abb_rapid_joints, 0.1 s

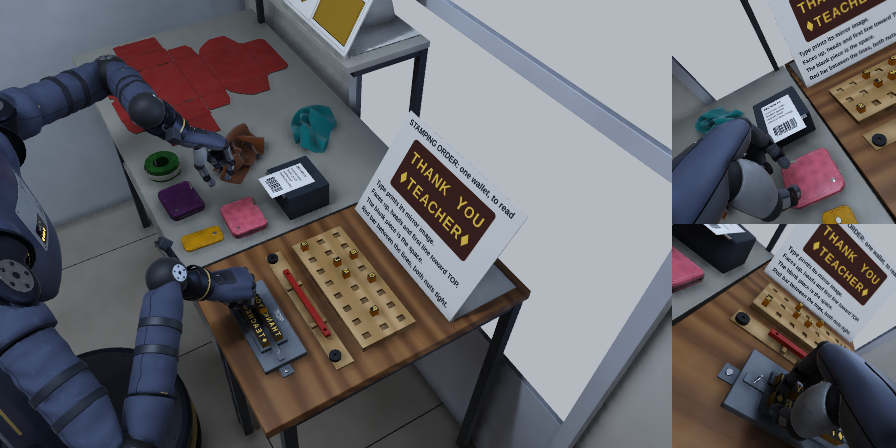R joints 34 56 -49 138 26 -81 60, 445 -184 41, 12 2 -99, 99 11 12, 3, tips 15 34 124, 16 60 125, 6 45 63, -10 43 56, -22 42 51. L joints 74 41 -68 128 49 -92 90, 485 88 142, 3 -24 -97, -99 -13 0, 11, tips 15 -28 124, 15 -65 125, 6 -44 74, -10 -40 66, -22 -39 59. Torso joints 629. Camera 346 -934 1061, 26 63 -73, 92 -38 0
T_ROB_R: MoveAbsJ [33.8,55.9,-48.7,138.2,26.3,-81.3,59.6], vmax, fine, tool0;
T_ROB_R: g_MoveTo 2.8;
T_ROB_R: Set_thumb [15.2,34.5,124.0];
T_ROB_R: Set_index [16.1,59.7,125.3];
T_ROB_R: Set_middle [6.4,44.9,63.0];
T_ROB_R: Set_ring [-9.8,42.7,56.0];
T_ROB_R: Set_little [-21.9,41.6,50.9];
T_ROB_L: MoveAbsJ [73.9,41.5,-68.5,128.0,49.5,-92.3,89.9], vmax, fine, tool0;
T_ROB_L: g_MoveTo 11.0;
T_ROB_L: Set_thumb [14.7,-28.3,124.3];
T_ROB_L: Set_index [15.3,-64.8,125.0];
T_ROB_L: Set_middle [6.2,-43.7,74.4];
T_ROB_L: Set_ring [-9.9,-40.3,66.0];
T_ROB_L: Set_little [-21.6,-39.0,59.5];
Set_torso [629.4];

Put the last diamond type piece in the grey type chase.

T_ROB_R: MoveAbsJ [33.7,55.9,-48.7,138.3,26.3,-81.2,59.6], vmax, fine, tool0;
T_ROB_R: g_MoveTo 3.6;
T_ROB_R: Set_thumb [15.2,32.5,124.0];
T_ROB_R: Set_index [16.1,60.7,125.3];
T_ROB_R: Set_middle [6.3,44.9,62.8];
T_ROB_R: Set_ring [-9.9,43.0,55.9];
T_ROB_R: Set_little [-21.6,41.6,50.8];
T_ROB_L: MoveAbsJ [73.9,36.9,-69.8,125.0,47.5,-93.1,90.9], vmax, fine, tool0;
T_ROB_L: g_MoveTo 11.2;
T_ROB_L: Set_thumb [14.8,-28.1,124.3];
T_ROB_L: Set_index [15.1,-65.3,125.1];
T_ROB_L: Set_middle [6.1,-43.6,74.4];
T_ROB_L: Set_ring [-9.9,-40.4,66.0];
T_ROB_L: Set_little [-21.4,-39.0,59.5];
